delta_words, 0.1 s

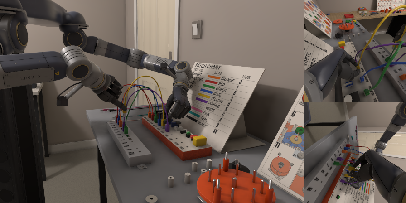R -99 185 741, 69 67 27, -36 0 93, 2, tips 16 35 124, 16 60 125, 6 44 64, -10 42 58, -21 41 52. L 49 253 812, -53 82 -20, -36 0 93, 2, tips 16 -34 124, 16 -57 125, 7 -45 63, -10 -43 56, -22 -42 51. Base. Camera 316, 0 22 98, 100 0 0

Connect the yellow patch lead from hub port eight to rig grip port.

R right 0 close 2t500504499i501495499m500500500r500500500l500500500 L left 1 down 7 away 1 tipaway 1 tipright 3 close 2t503468485i506531484m500501500r500500500l500500501 B500500500
